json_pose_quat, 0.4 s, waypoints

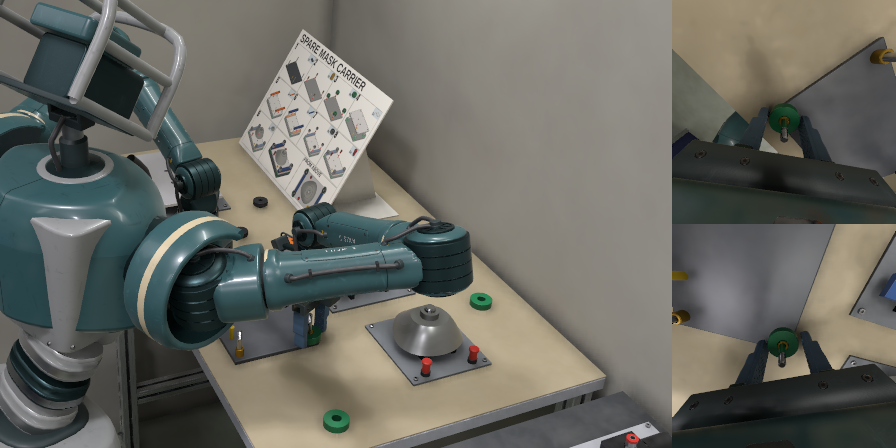R 344 -174 21, 1 0 -100, 99 11 1, 46. L 307 61 23, 0 1 -100, 29 -96 -1, 43. Base. Camera -671 -1014 1002, 68 54 -50, 65 -76 6
{"right": {"position": [0.344, -0.174, 0.021], "rotation": [0.004, 0.666, 0.746, 0.003], "gripper": 0.046}, "left": {"position": [0.307, 0.061, 0.023], "rotation": [0.004, -0.989, -0.148, 0.000], "gripper": 0.043}, "base": [0.000, 0.000, 0.000]}

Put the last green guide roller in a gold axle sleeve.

{"right": {"position": [0.364, -0.164, 0.086], "rotation": [0.003, 0.664, 0.748, 0.003], "gripper": 0.060}, "left": {"position": [0.348, 0.086, 0.064], "rotation": [-0.006, -0.953, -0.304, 0.021], "gripper": 0.061}}
